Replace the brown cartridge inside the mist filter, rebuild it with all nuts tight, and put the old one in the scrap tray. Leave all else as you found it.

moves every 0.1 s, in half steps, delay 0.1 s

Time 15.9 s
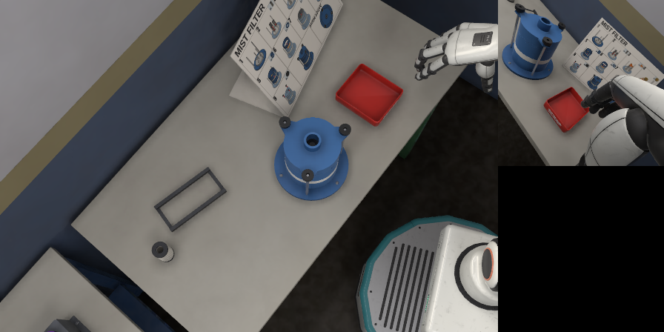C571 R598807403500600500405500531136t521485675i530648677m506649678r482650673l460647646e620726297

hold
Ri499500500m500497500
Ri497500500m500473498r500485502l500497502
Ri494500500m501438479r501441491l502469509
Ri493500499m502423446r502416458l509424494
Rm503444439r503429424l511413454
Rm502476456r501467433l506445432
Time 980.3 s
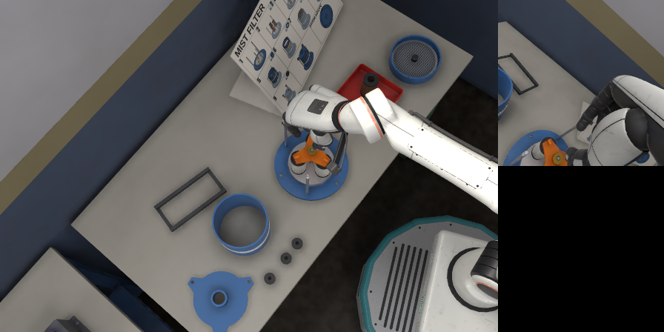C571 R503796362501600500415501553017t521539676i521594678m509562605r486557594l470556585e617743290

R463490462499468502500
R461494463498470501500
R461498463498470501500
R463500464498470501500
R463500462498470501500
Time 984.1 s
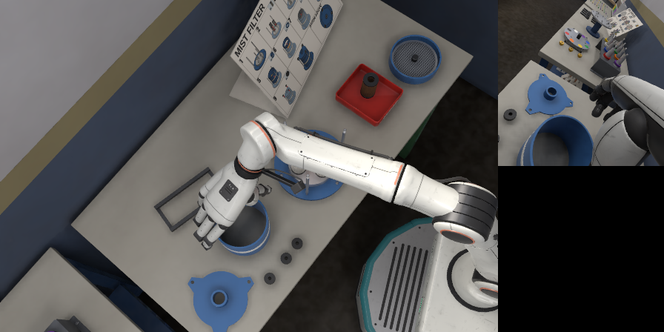C571 R463816322500600500426500432136t520454657i527676654m504665658r480649659l459622651e577755307

Rm501513494r502520489l500534472
Rt501500498i502501500m500504500r502503500l503506494
R504502501t500507505i500492509m500495507r501494508l506492509
R504508501t500510510i500489512m500488512r500488512l504491510
R504518501t500512512i500488512m500487512r500487512l503490511
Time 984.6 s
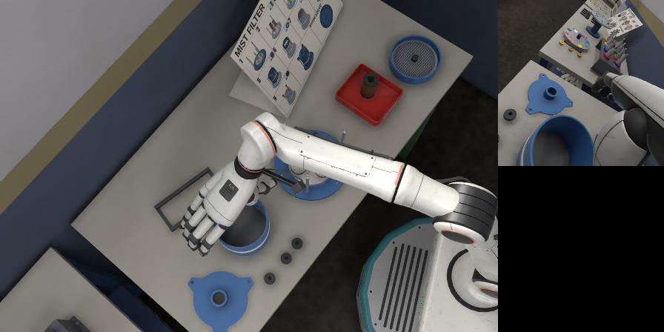C571 R463817322500600500426500432136t521451652i530679654m506679655r483681649l458671626e578755307

R504530501t500511509i500488511m500487511r500487511l501489510
R506536500t500511507i500487511m500488510r500488510
R506538500t500509505i500493505m500494504r500495504l500497503
R506536500i500494504m500495503r500495504l500498502
R504536501t500503502m500498501
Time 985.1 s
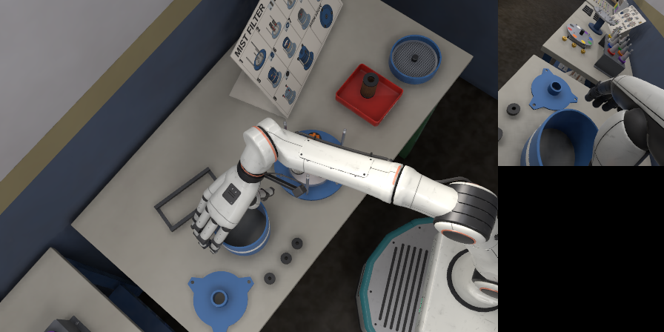C571 R464826322501600500426501432136t521469666i530662669m506662670r482664664l460660637e578755307

R502528501t500502501i500498501
R502518501t500502501
R502508499t500502500i500495502m500497501
Rt500497498i500501500m500499500
Rt500499500m500501500
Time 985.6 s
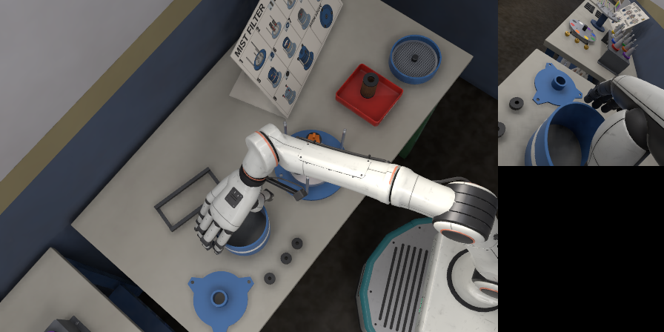C571 R464832322500600500426500432136t521473668i530657671m506659672r483661666l460658638e578755307

Rt500501501i500503499
Rm500501500
hold
R502500501
R502502501
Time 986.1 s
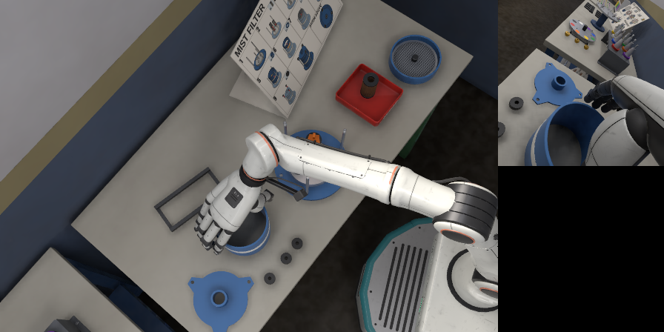C571 R464832322500600500426500432136t521473669i530660670m506660671r483661666l460658638e578755307

R499502502
hold
hold
hold
Rt499503502i501495503m500491503r499490504
Rt500516507i501487505m500487503r498487504
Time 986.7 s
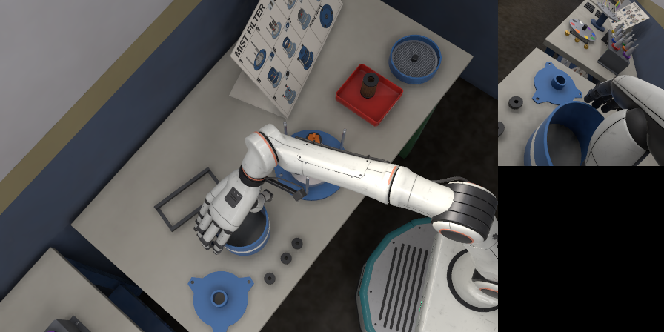C571 R463832322500600500426500432136t521473669i530660670m506660672r483661666l460658638e577756307

Rt501510504i501487504m500487502r499487504
Rt502510504i500487504m500487502r500487503
Rt502505502i500487503m500489502r501487502
Rt501504502i499487503m499488502r501487502
Rt501508503i499488503m499487501r500487501
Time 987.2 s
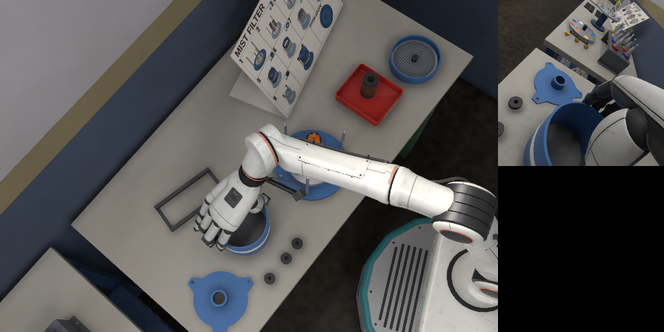C571 R463832322500600500426500432136t523483674i531643676m506644675r482639672l460658638e577756307

R504500501t502519505i499490502m499487501r500487501
Rt502523505i500492501m500487500r500487501
Ri500494501m501487500r501487500
Rt499523505m501488500
hold
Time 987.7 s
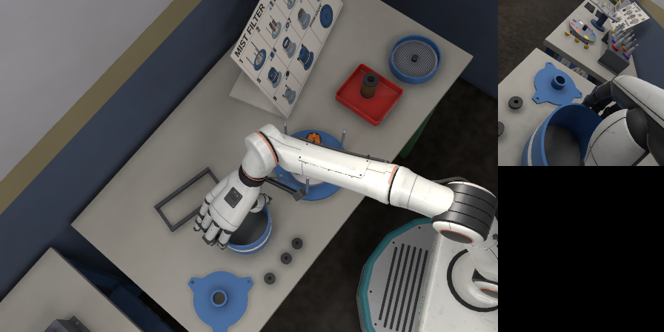C571 R463832322500600500426501432136t526480673i530640677m504640676r481632672l460658638e577756307

hold
R504494499
R504488499
R504484501
R502478501
R502476499
R502474499
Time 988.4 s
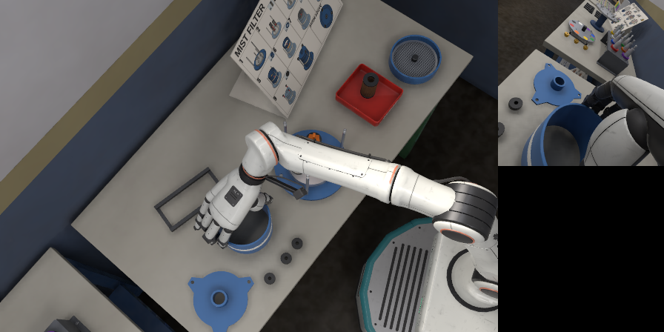C571 R464829322500600500426500432136t527480673i530640677m505640676r481632672l460658638e578755307

hold
hold
hold
hold
R502488499
R502482499
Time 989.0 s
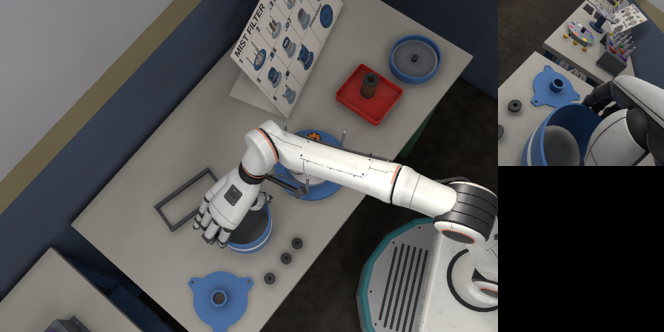C571 R464828322500600500426500432136t527480673i530640677m505640676r481632672l460658638e578755307

R502472501
R502464501
R502454501
R502444501
R502434501
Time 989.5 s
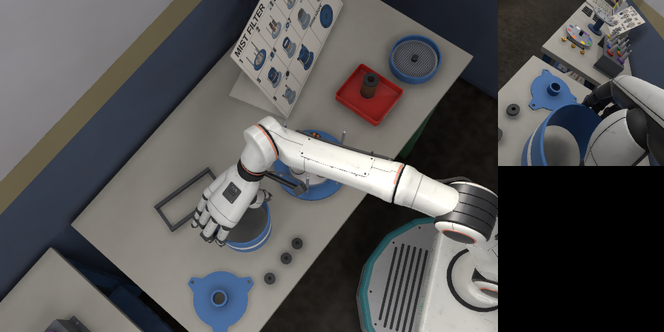C571 R464820322500600500426500432136t527480673i530640677m505640676r481632672l460658638e578755307

R501428498
R501426498
R501426498
R502428501
R503428503
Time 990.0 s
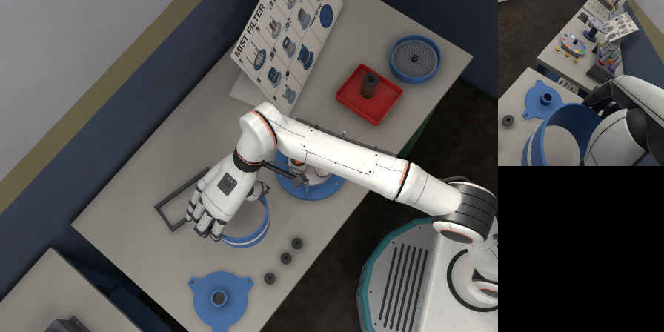C571 R463801322500600500426500432136t527480673i530640677m505640676r481632672l460658638e576756308

R503426503
R508428502502498501500
R516432509502496501500
R527436521500496500500
R540454535498496499500
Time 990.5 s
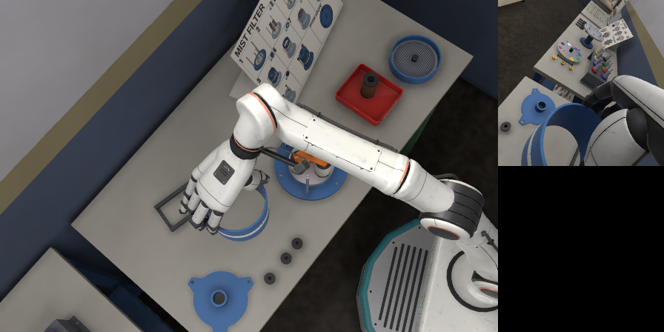C571 R465783324500600501428501431136t527480673i530640677m505640676r481632672l460658638e571760311

R550472542498496499500
R553486545500496500500
R551494546501496498500
R553496547501496498500
R552498549501496498500
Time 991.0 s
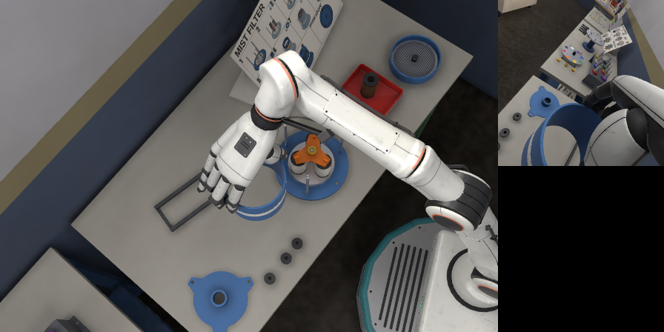C571 R478778336499600500430500428136t527480673i530640677m505640676r481632672l460658638e578757315

R555496548501496498500
R555498546501496498500
R555498546501496498500
R555496548501496498500
R554498549501496498500
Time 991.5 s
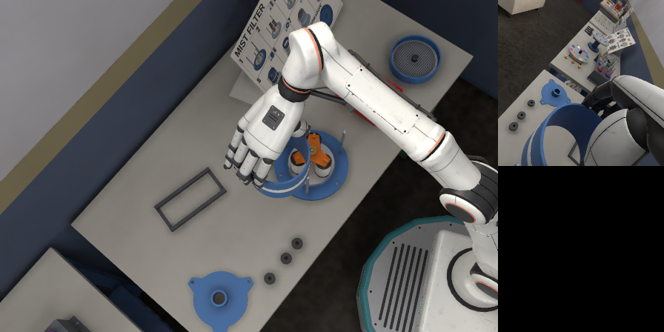C571 R492778349498600500433499426136t527480673i530640677m505640676r481632672l460658638e584755318

R554498549501496498500
R555498548
R553496545501496496500
R549500540
R538508534
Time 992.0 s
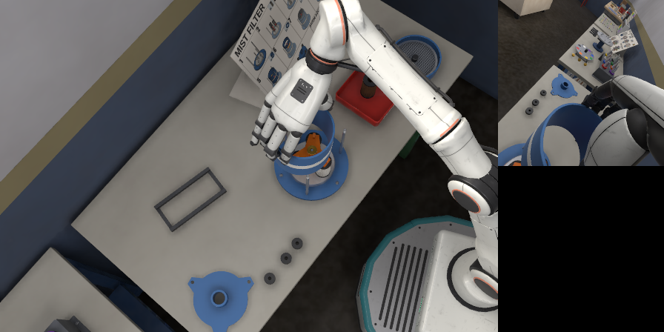C571 R506778363498600501436499423136t527480673i530640677m505640676r481631672l460658638e588756322

R523520519
R511526505
R503520497
R503510497
hold
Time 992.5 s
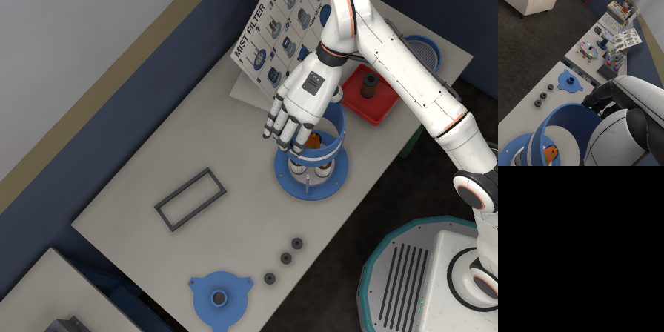C571 R510784367500600500436500423136t527480673i530640677m505640676r481631672l460658638e590755322

hold
R501494498
hold
hold
R502498499
R502504499
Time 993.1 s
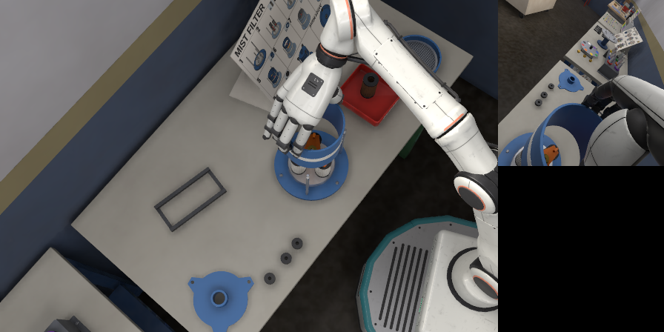C571 R510784367500600501436500423136t527480673i530640677m505640676r481631672l460658638e590754322

R501510498
R501516496
R502522499
R502526499
R502526499500500500500
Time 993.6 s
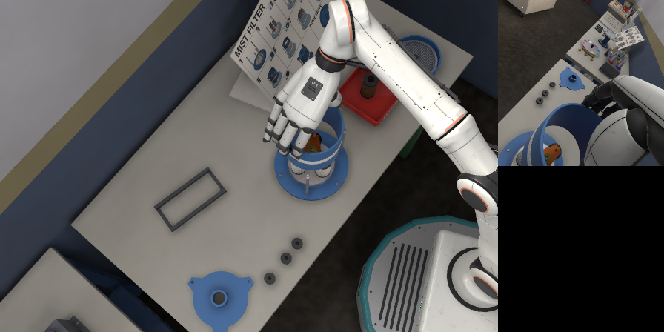C571 R510790367500600501436500423136t527480673i530640677m505640676r481631672l460658638e592753320

R502526499
R502526499500500500500
R502528499
R503528497
R503526497
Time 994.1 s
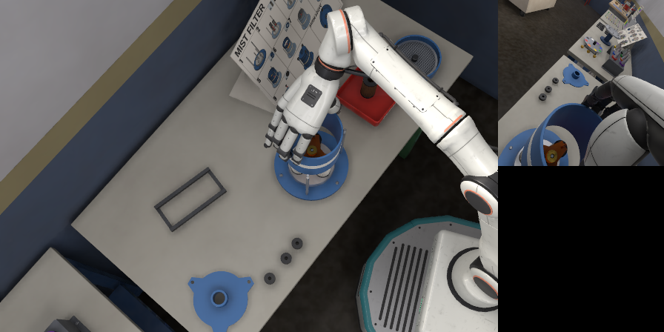C571 R510799367500600500436500423136t527480673i530640677m505640676r481631672l460658638e593752319

R501526498
R501526498
R501526498
R501526498
R502526499
